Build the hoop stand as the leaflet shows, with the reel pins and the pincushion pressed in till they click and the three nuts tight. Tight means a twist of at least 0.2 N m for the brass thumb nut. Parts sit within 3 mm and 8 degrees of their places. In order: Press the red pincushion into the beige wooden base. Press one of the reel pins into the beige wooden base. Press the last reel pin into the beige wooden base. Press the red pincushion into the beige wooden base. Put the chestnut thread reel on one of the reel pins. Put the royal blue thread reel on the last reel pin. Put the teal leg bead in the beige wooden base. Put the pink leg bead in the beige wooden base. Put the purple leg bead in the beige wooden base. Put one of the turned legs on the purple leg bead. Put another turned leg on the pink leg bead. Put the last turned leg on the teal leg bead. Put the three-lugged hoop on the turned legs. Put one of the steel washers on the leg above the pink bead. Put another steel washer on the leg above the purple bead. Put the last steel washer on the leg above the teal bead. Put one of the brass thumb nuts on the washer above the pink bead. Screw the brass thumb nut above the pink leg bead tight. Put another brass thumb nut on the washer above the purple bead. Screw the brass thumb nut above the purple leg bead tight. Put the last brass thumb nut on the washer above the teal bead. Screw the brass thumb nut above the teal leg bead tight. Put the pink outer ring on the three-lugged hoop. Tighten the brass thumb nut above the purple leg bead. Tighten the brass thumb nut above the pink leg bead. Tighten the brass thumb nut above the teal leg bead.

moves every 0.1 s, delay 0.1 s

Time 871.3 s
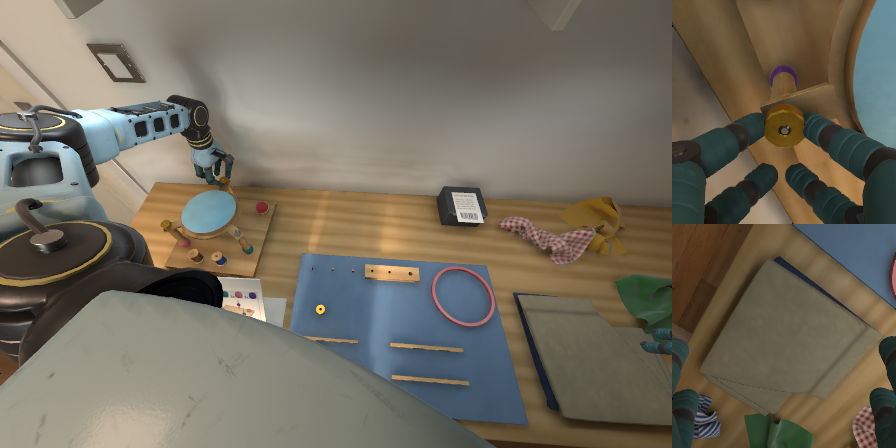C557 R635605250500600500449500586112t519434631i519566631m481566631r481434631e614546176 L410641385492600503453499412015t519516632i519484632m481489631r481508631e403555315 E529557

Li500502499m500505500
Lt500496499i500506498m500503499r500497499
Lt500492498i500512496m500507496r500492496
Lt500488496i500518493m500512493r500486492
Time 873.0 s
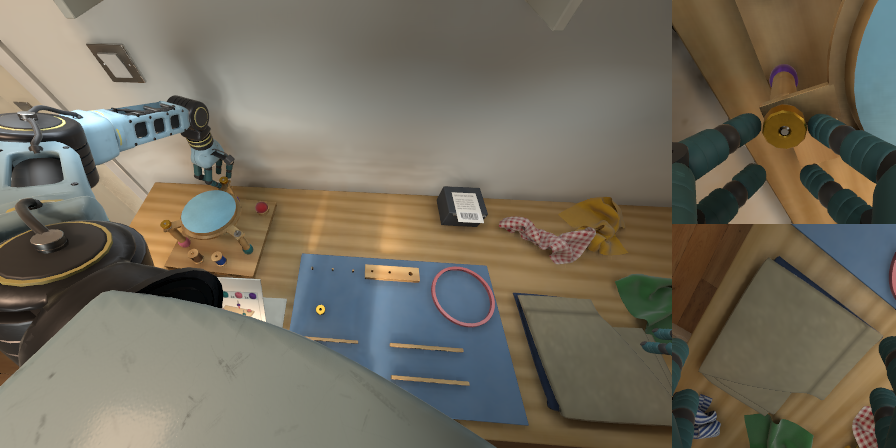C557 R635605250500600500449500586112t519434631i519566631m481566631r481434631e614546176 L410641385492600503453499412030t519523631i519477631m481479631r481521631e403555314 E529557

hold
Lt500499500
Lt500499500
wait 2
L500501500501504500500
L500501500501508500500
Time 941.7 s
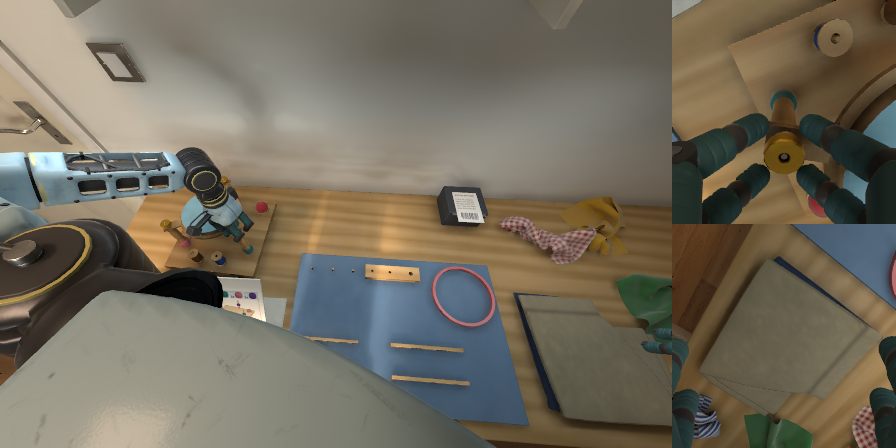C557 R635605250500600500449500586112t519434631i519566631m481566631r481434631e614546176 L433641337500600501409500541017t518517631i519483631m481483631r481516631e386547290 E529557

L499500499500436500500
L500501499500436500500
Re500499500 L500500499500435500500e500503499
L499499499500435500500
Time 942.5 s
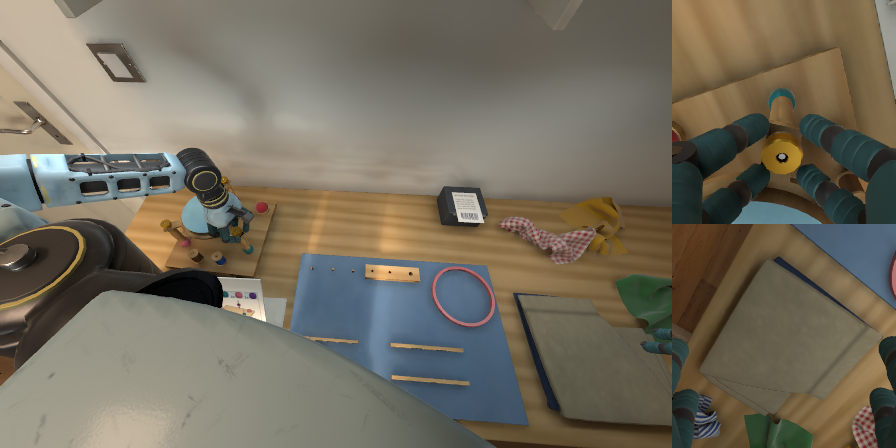C557 R635605250500600500449500586112t519434631i519566631m481566631r481434631e614545176 L433641336499600500463499407017t518517631i519483631m481483631r481516631e386548290 E529557

L500500499500435500500
L500499499500436500500
L500499498500436500500
L500499499501436500500
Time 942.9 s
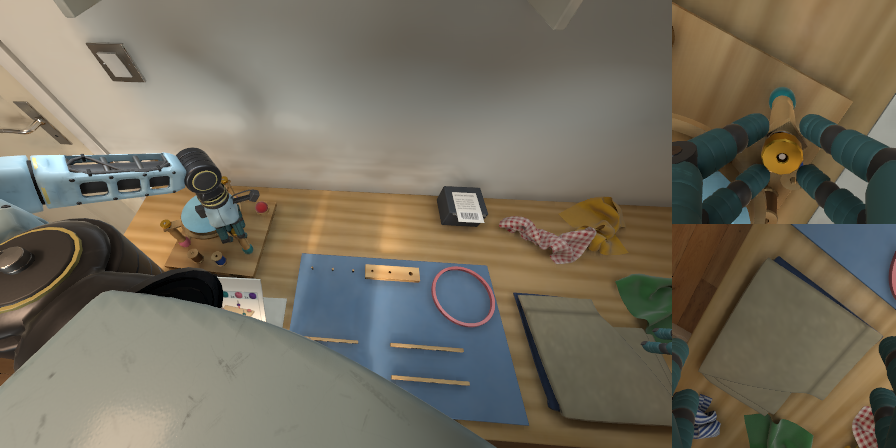C557 R635605250500600500449500586112t519434631i519566631m481566631r481434631e614545176 L434641336499600499542499409017t518517631i519483631m481483631r481516631e386549290 E529557

L500499499501436500500e500502497
L500499499500436500500e499504497
L500499499500435500500
L500501499500437500500
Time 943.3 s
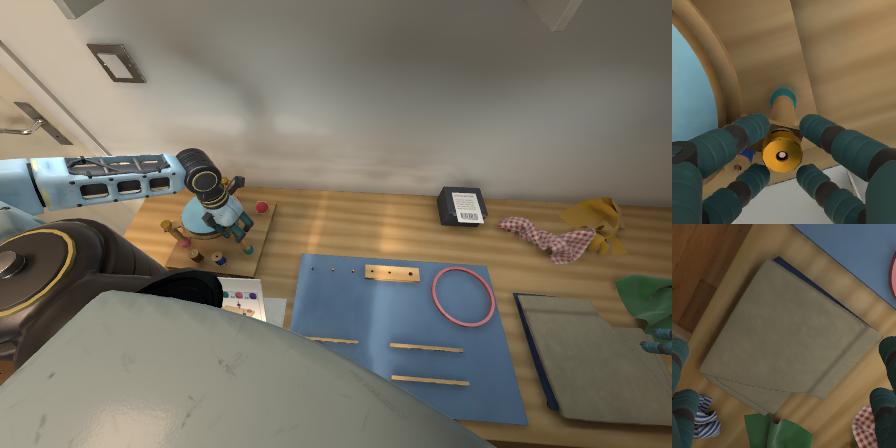C557 R635605250500600500449500586112t519434631i519566631m481566631r481434631e614545176 L434641336500600499594500467017t518517631i519483631m481483631r481516631e386550289 E529557

L500500499500446500500
L500500499500457500500
L500500499500474500500
hold
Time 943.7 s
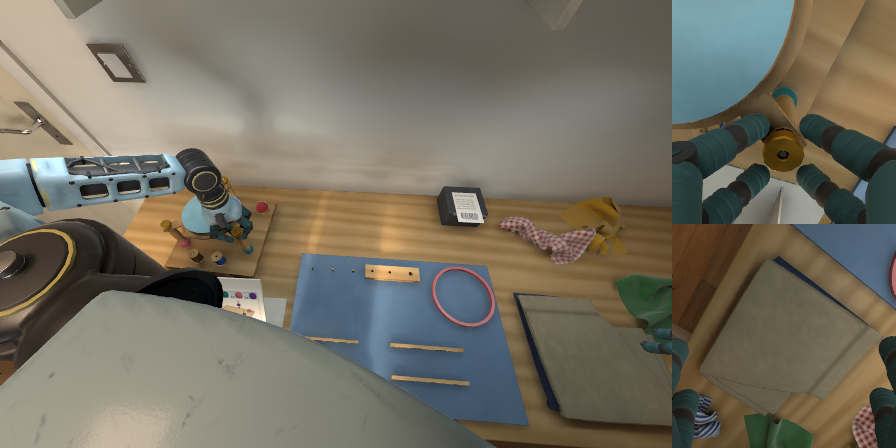C557 R635605250500600500449500586112t519434631i519566631m481566631r481434631e614545176 L435641336501600499595500530017t518517631i519483631m481483631r481516631e386550289 E529557

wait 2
L499499499500500500500
Lt500494500i500505500m500505500r500495500
hold
L499500500t500494499i500505500m500505500r500495500
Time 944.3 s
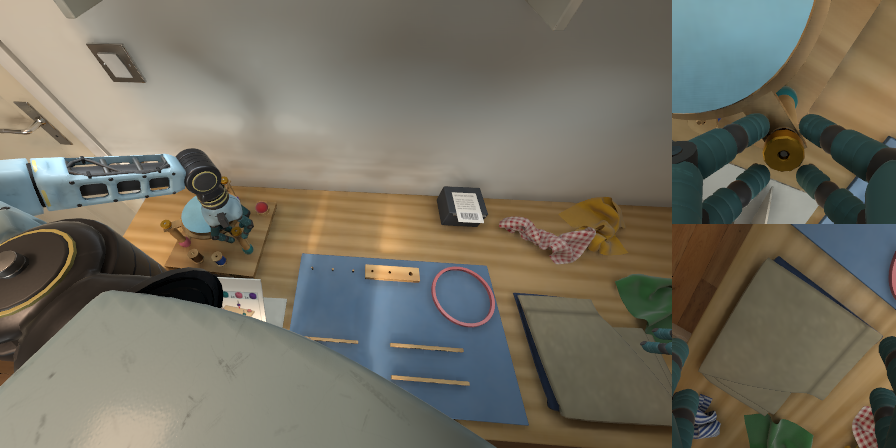C557 R635605250500600500449500586112t519434631i519566631m481566631r481434631e614545176 L435641336501600499593500535015t518516631i519484631m481484631r481515631e386550289 E529557

Lt500494500i500505500m500505500r500495500
Lt500494500i500505500m500505500r500495500
Lt501500500i500505500m500505500r500495500
Lt500502499i500505500m500505500r500495500
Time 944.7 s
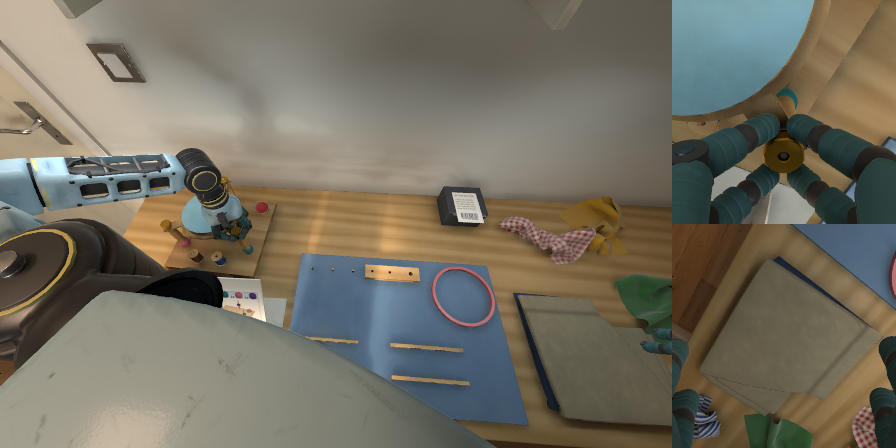C557 R635605250500600500449500586112t519434631i519566631m481566631r481434631e614545176 L435641337501600499594500535002t518509632i519490631m481490631r481509631e386550289 E529557

Lt500497499i500501500m500501500r500499500
L500499499500501500500t500493498i500506497m500505497r500495497
L500500499500509500500t500492498r500494497
L500500499500520500500i500506497m500505497
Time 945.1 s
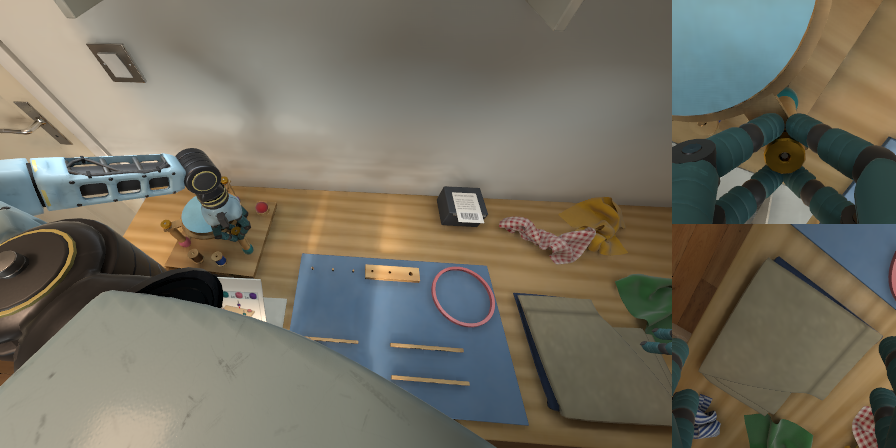C557 R635605250500600500449500586112t519434631i519566631m481566631r481434631e614545176 L435641337501600499594500535000t519508631i519492631m481493631r481507631e386550289 E529557

L500500499500533500500t500494498i500507497m500506497r500493497
L499499499500543500500i500509496m500508497r500492496
L499499499500548500500t500493497i500511495m500509496r500490495
L499499498500550500500i500512494m500511495r500489494
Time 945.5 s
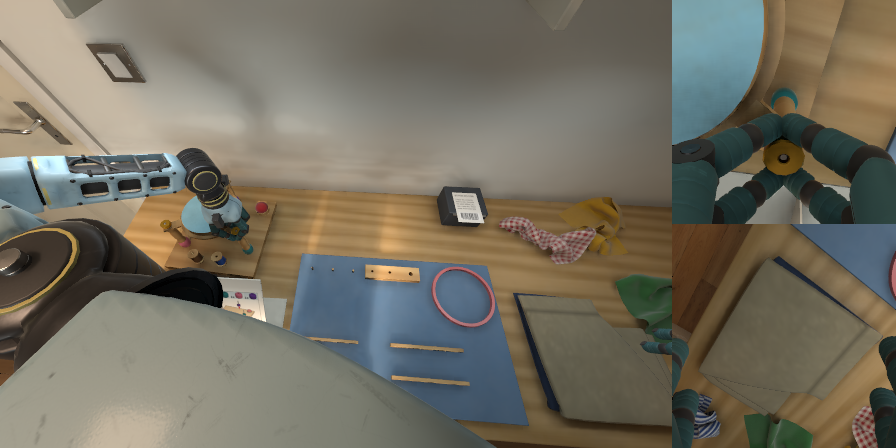C557 R635605250500600500449500586112t519434631i519566631m481566631r481434631e614545176 L435641336500600499600500500000t519505631i519493631m481494630r481506630e386549290 E529557

L499499499500550500500t499493496i500512494m500512494r500487494e500501499
L499499498500550499500i500512494m500513494
L499500498500550499500
L499500498500550500500
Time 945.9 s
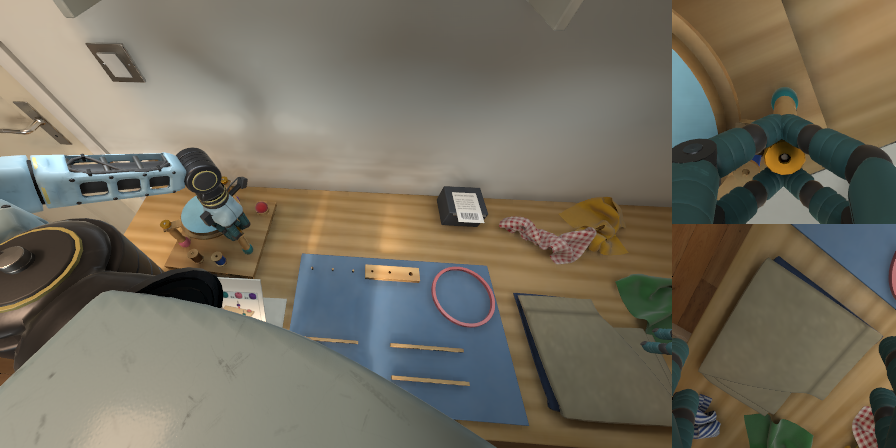C557 R635605250500600500449500586112t519434631i519566631m481566631r481434631e614545176 L434641336500600499581500442000t519502629i519495630m481494630r481506630e386549289 E529557

L499500498500550500500r500487493
L498500499500550500500
L498500499500550500500
L498500499500550500500e500501499
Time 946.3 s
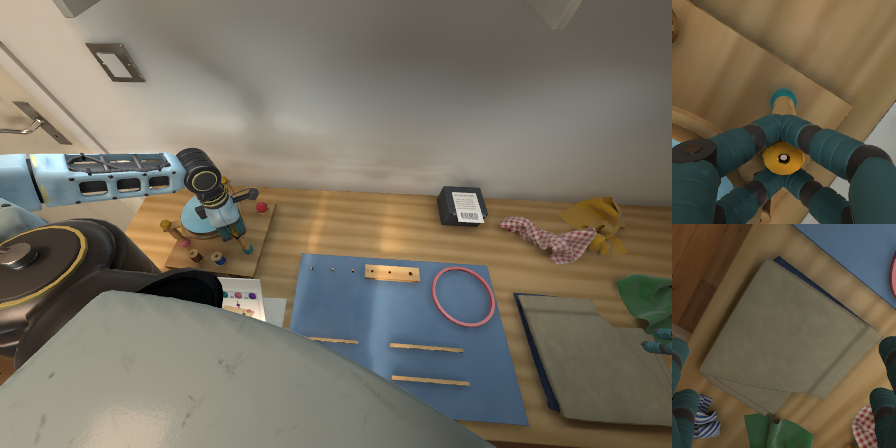C557 R635605250500600500449500586112t519434631i519566631m481566631r481434631e614545176 L433641336499600499532500405000t519502629i519494630m481494630r481505630e386548290 E529557

L498500499500550500500
L498500499500550500500
L498500500500550500500
L498500500500550500500
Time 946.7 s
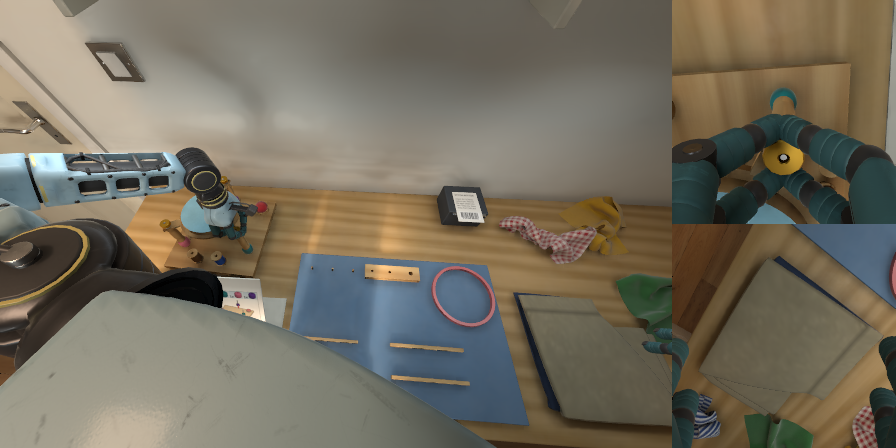C557 R635604250500600500449500586112t519434631i519566631m481566631r481434631e614545176 L433641336499600500470500405000t519502629i519494630m481494630r481505630e386548290 E529557

L498500500500550500500
L498500500500550500500
L498500500500550500500
Re500499500 L499500500500550500500e500502500
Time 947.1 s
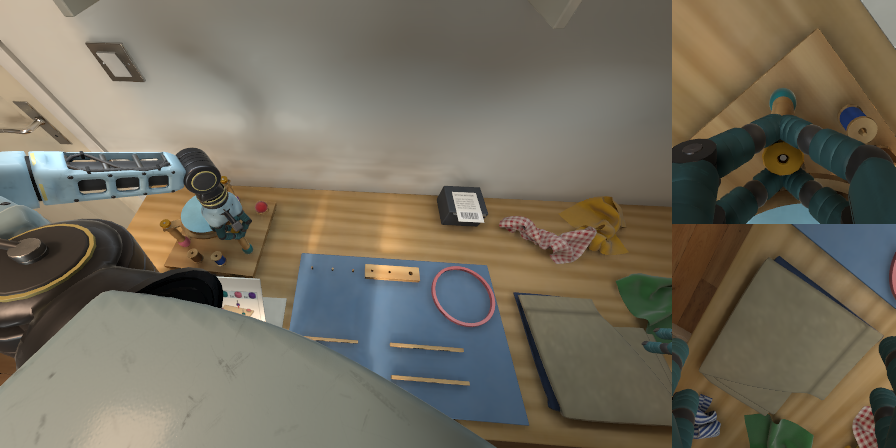C557 R635604250500600500449500586112t519434631i519566631m481566631r481434631e614545176 L433641337499600501420500441000t519502629i519494630m481494630r481505630e386547291 E529557

L499499500500550500500
L499499500500550500500
L500499500500550500500
L500499500500550500500
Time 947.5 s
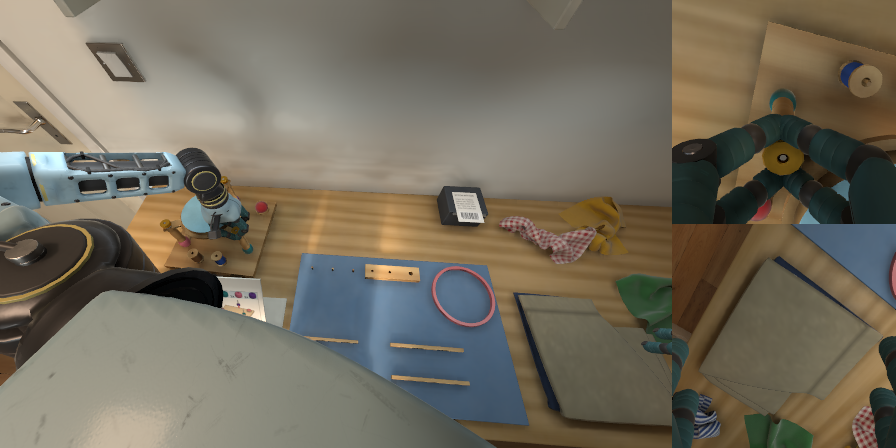C557 R635604250500600500449500586112t519434631i519566631m481566631r481434631e614545176 L433641337500600501400500499000t519502629i519494630m481494630r481505630e386547291 E529557

L500499500500550500500
L500499500500550500500
L500499500501550500500
Re500499500 L499499499501550500500e499501498
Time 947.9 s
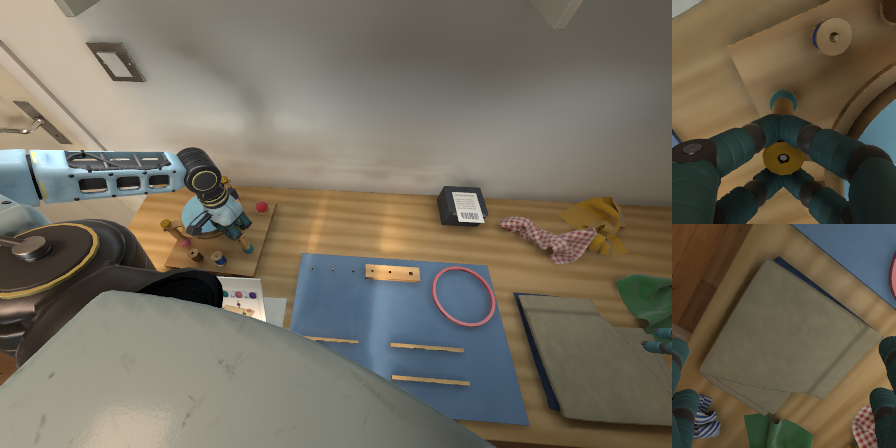C557 R635604250500600500449500586112t519434631i519566631m481566631r481434631e614545176 L433641338500600500419500558000t519502629i519494630m481494630r481505630e387546291 E529557

L499499499500551500500e499502498
L500499499500551500500
L500499499500550500500
L500499499500550500500
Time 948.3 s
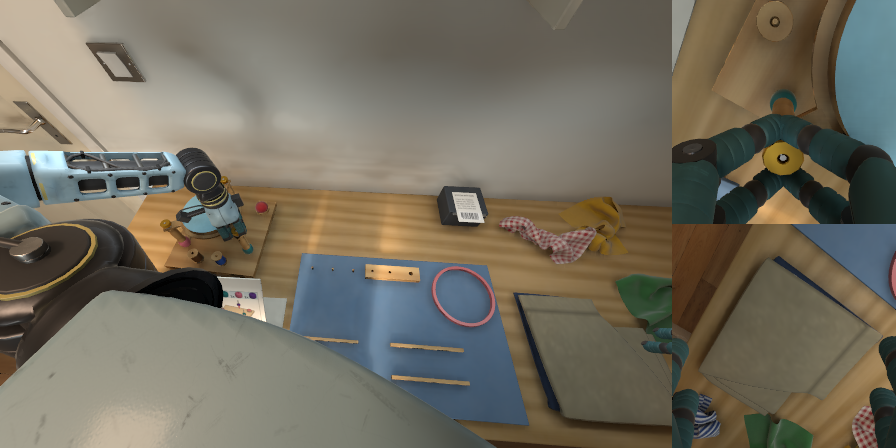C557 R635604250500600500449500586112t519434631i519566631m481566631r481434631e614545176 L434641338501600500469500595000t519502629i519494630m481494630r481505630e386547291 E529557

L500499498500550500500
L500499498500549500500
L500499498500542500500
L500499498500533500500
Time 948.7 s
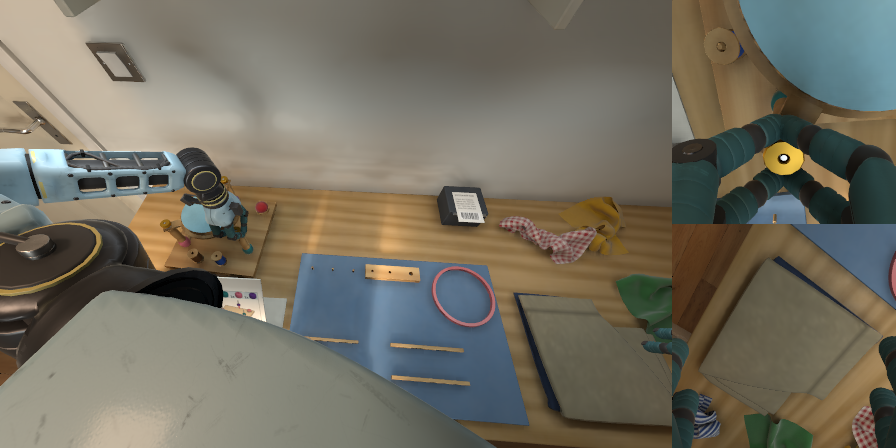C557 R635604250500600500449500586112t519434631i519566631m481566631r481434631e614545176 L434641337501600500530500595000t519502629i519494630m481494630r481506630e387546291 E529557

L500499498501520500500
hold
hold
hold
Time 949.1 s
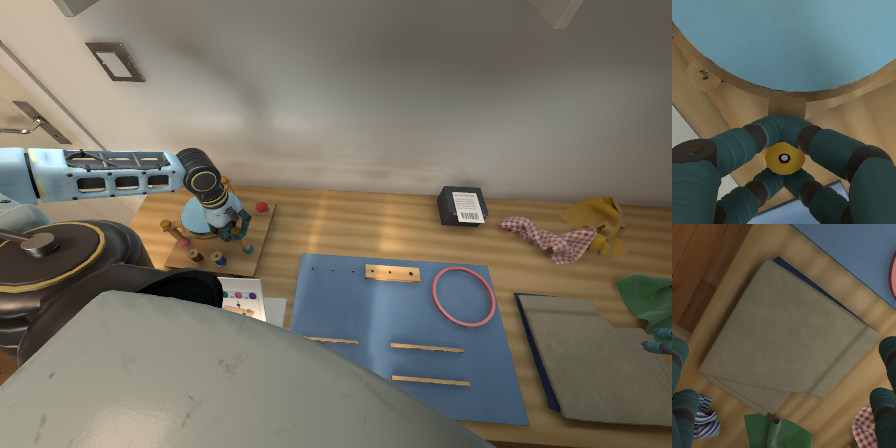C557 R635604250500600500449500586112t519434631i519566631m481566631r481434631e614545176 L434641337501600500557500582000t519502629i519495630m481494630r481506630e387545291 E529557

L500499499500500500500m500512494
Lt500499499i500506496m500507496r500492496
Lt500507501i500496499m500497499r500503499
Lt500513502i500490501m500490501r500510501
Lt500514502i500488502m500490501r500510501
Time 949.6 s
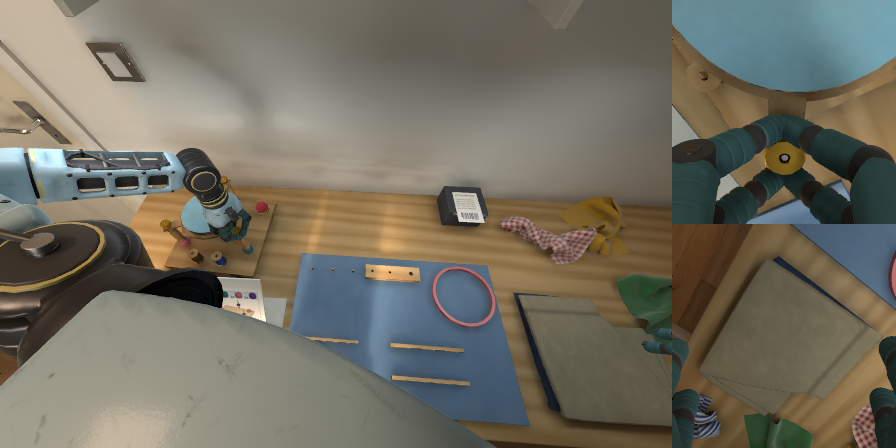C557 R635604250500600500449500586112t519434631i519566631m481566631r481434631e614545176 L434641337501600500558500582000t519504629i519495629m481494630r481507630e387546291 E529557

Lt500511501
Lt500504500
Lt500499500
Lt500498500
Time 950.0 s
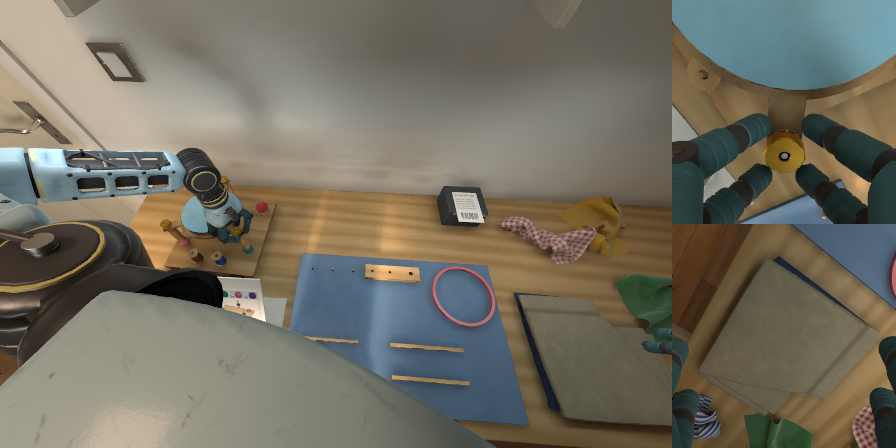C557 R635604250500600500449500586112t519434631i519566631m481566631r481434631e614545176 L434641337501600500558500582018t519518631i519483631m481484631r481516631e387546291 E529557

hold
hold
L500499499500488500500
Re500499500 L500499499500474500500e499503498
L500500499500457500500e499504498
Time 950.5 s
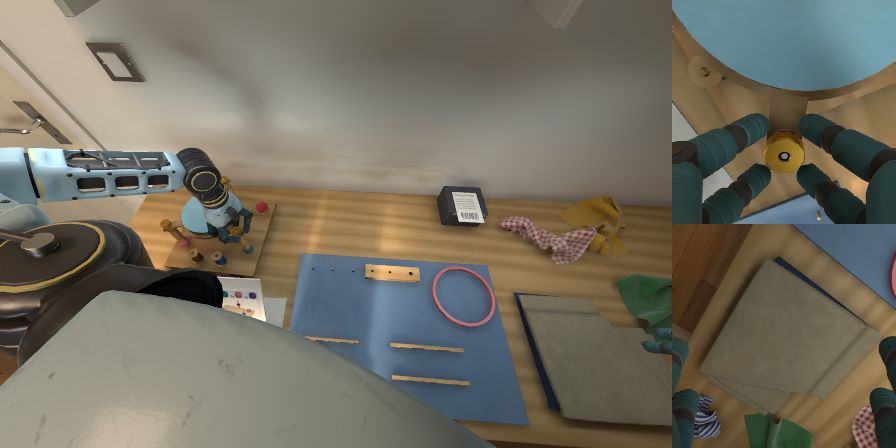C557 R635604250500600500449500586112t519434631i519566631m481566631r481434631e614545176 L435641337501600500551500586017t519516631i519483631m481484631r481517631e387545291 E529557

L500500499500445500500
L499500499500438500500
L499500499500436500500
L499500500500436500500
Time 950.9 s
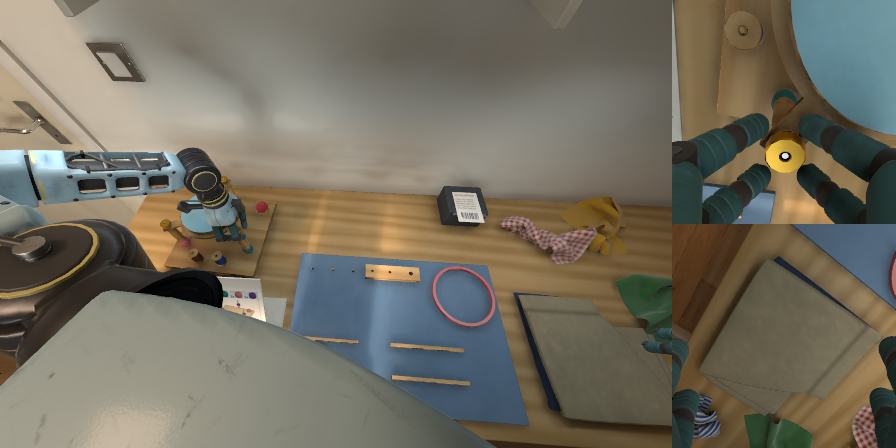C557 R635604250500600500449500586112t519434631i519566631m481566631r481434631e614545176 L434641337500600501486500599017t519516631i519483631m481484631r481517631e386546291 E529557

L499500500500436500500
Re500499500 L499500500500436500500e500503499
L499500499500436500500
L499499499500436500500
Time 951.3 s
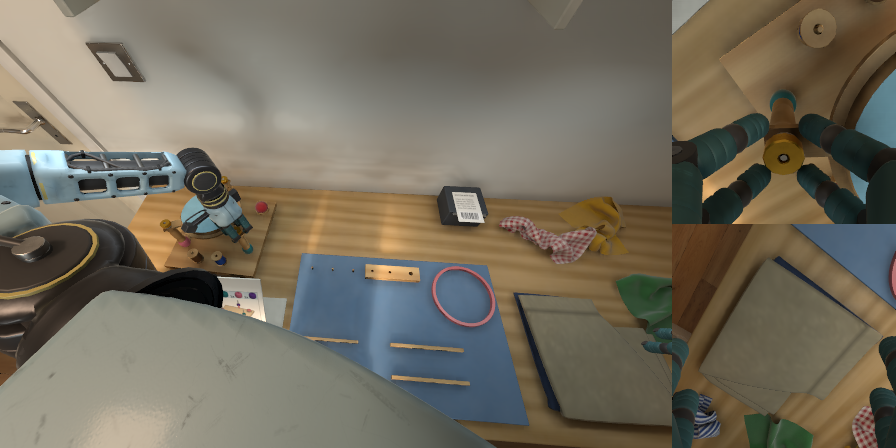C557 R635605250500600500449500586112t519434631i519566631m481566631r481434631e614545176 L433641337500600501419499558017t519516631i519483631m481484631r481517631e386547291 E529557

L499499499500435500500
L500500500501435500500
L500500500501436500500
Re500499500 L499500499500436499500e499503498
